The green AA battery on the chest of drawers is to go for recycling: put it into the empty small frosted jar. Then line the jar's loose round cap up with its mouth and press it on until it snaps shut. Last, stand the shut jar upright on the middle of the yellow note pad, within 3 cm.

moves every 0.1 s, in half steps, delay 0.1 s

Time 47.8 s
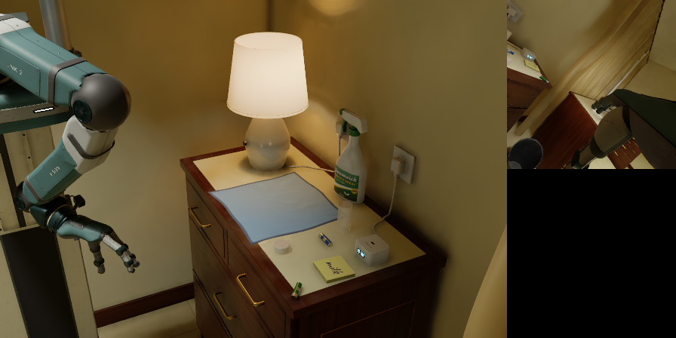C528 R425678470543588479575453454096t515488623i521606624m504606625e434581461

hold
Rm500498500
Ri498500500m500481499
Ri496500500m500456485
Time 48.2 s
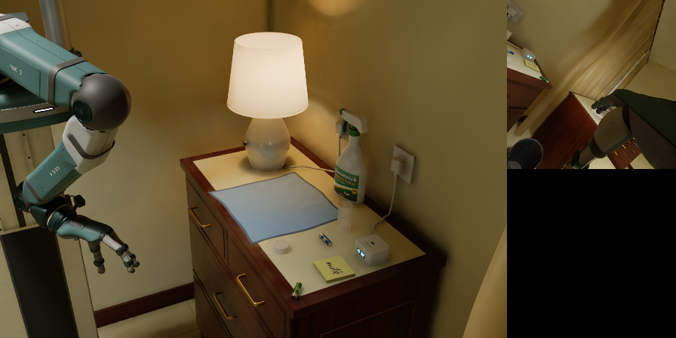C528 R425678470543588479575453454096t515488623i521606624m504601625e434581461

Ri495500500m501445462
Rm502458456
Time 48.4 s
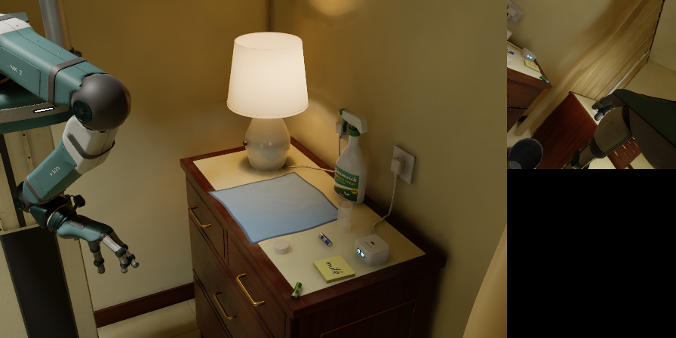C528 R425678470543588479575453454077t515488623i517605624m505554600e434582461

Ri498500500m502481468
Rm501495486
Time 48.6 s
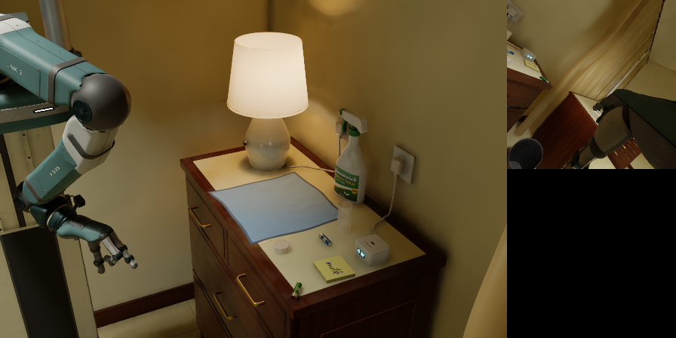C528 R425678470543588479575453454071t515488623i516604624m506544580e434582461

Rm501499493
Rt500501500i499499500m500500495
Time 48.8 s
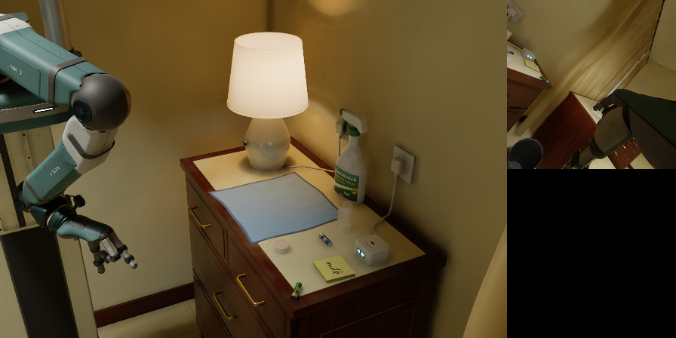C528 R425678470543588479575453454072t515488623i516605624m506543576e434582461

R512500500502498502500t500511501i499489501m500500497
R534502502504494503500t500514501
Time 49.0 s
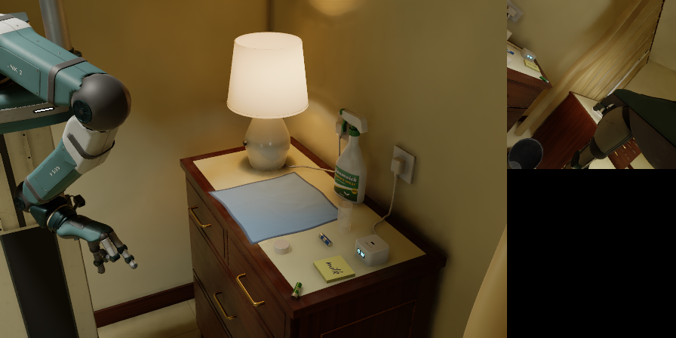C528 R426678470542588480576453455067t515491624i515601625m506544575e434580461

R559502501507490505500t500515501i500486501
R577502502509490508500t500513500i500487500
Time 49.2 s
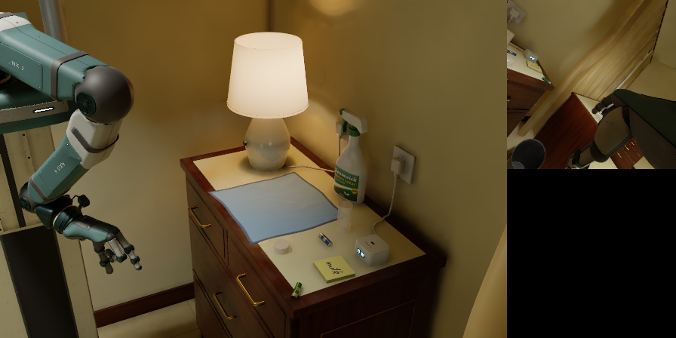C528 R434679470541590485579457457049t515503624i515591625m506544574e437575463

R590504505511488510500t500513500i500487500
R600504506512488512500t500513500i500489500
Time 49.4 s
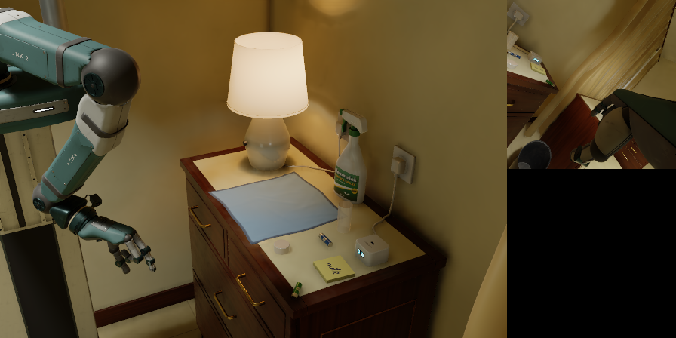C528 R444679471538592490582461459037t515511624i515582625m506544574e439568467

R607504505512490514500t500512500i500488500
R609504506512492514500t500510500i500488500
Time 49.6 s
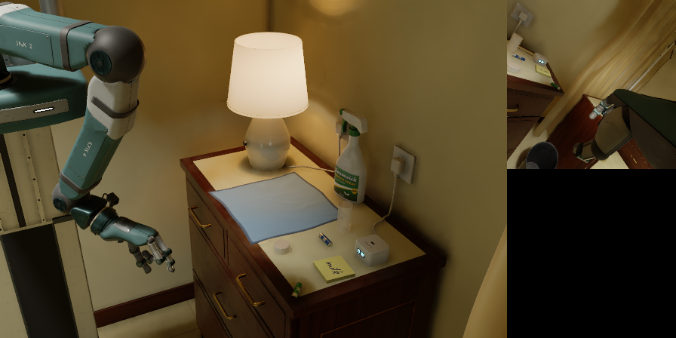C528 R453680472535594494585466460029t515516624i515577625m506544574e441559471

R609504506512492514500t500509500i500488500
R608504508510494514500t500509500i500495500
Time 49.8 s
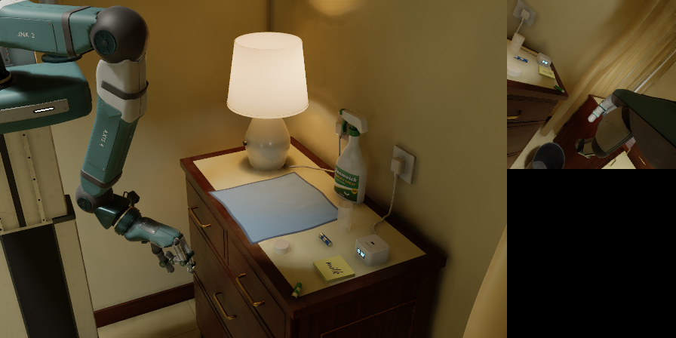C528 R464681472530595499587472460020t515522624i515570625m506543574e442553474

R608506508510494514500t500503500i500495500
R609506506510496514500t500503500
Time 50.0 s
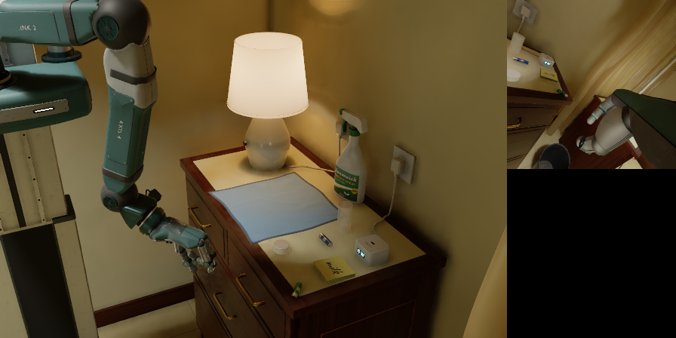C528 R476682473525597503590478461015t515526625i515568625m506543574e443549478

R609506506510498516500t500502499i500496499
R608508508510498516500t500509498i501491498m500500498
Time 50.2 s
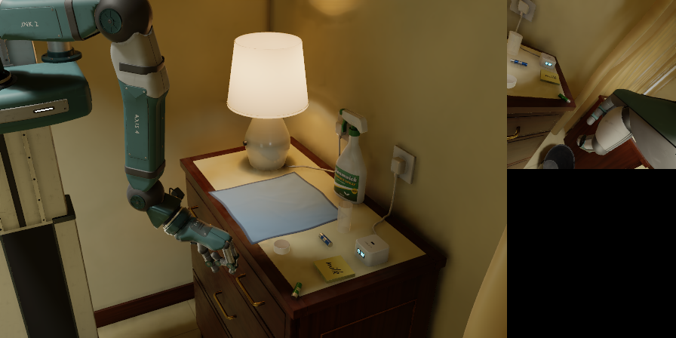C528 R488683474520598507591484462013t515527624i515565625m506543574e443548480

R604508507508498513500t500503499i500497499m500500499
R596508506506498513500t500505499i501494499m500500498
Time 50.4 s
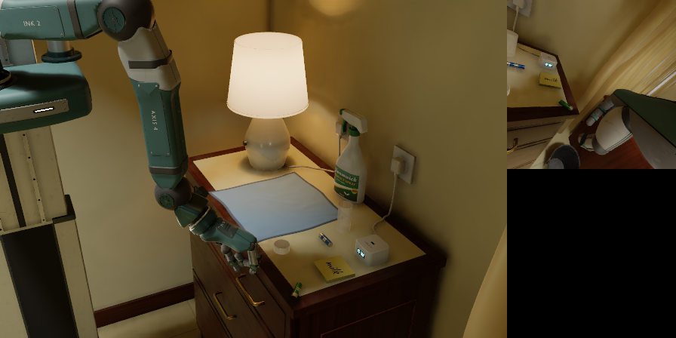C528 R502684475513599510592492462006t515531623i516561624m506543573e444549482

R586506504506500511500t500497501i500505501m500500501
R577506502507500509500
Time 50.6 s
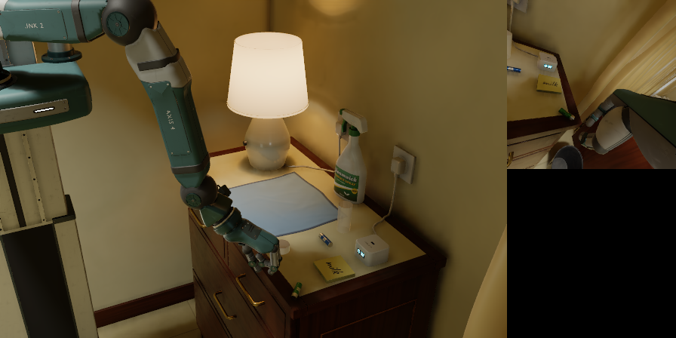C528 R509685476510599512592496462005t515532623i516560624m506543573e444552483

R566506503505500509500i499505501
R558504503505500507500
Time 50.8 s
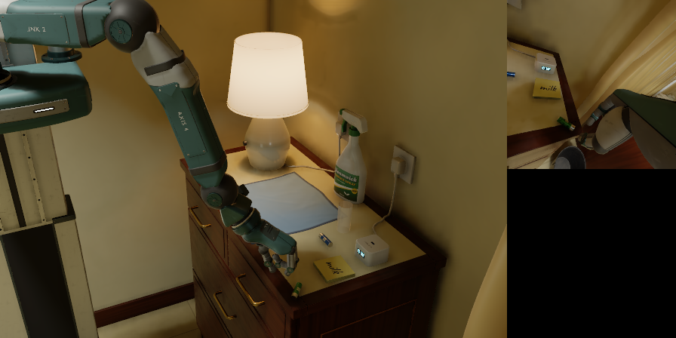C528 R516685476506599514592500462010t515529624i516564625m506543574e445556484

R538502502503500505500
hold
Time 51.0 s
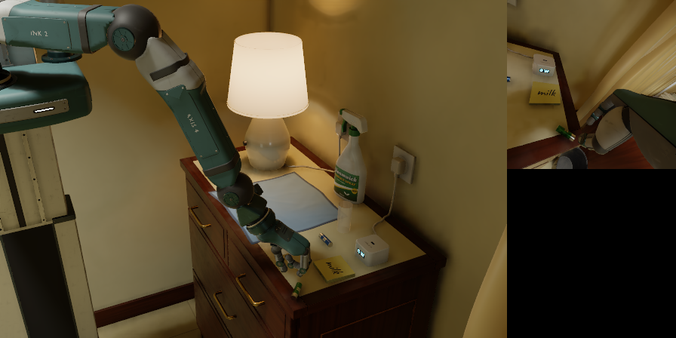C528 R521686477503599515592503462010t515529624i515565625m506543574e445559485

hold
hold
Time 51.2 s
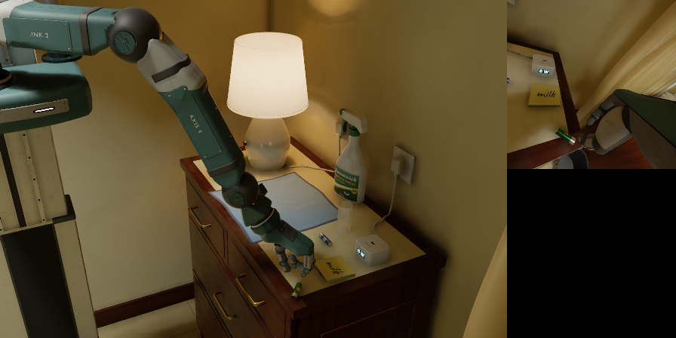C528 R521686477503599515592503462011t515529624i515565625m506543574e445559485

R500500500
hold
hold
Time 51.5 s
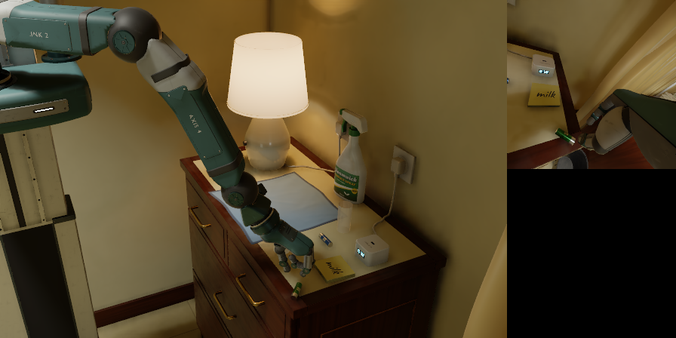C528 R521686477504599515592502462011t515529624i515565625m506543574e445559485

R500498500
hold
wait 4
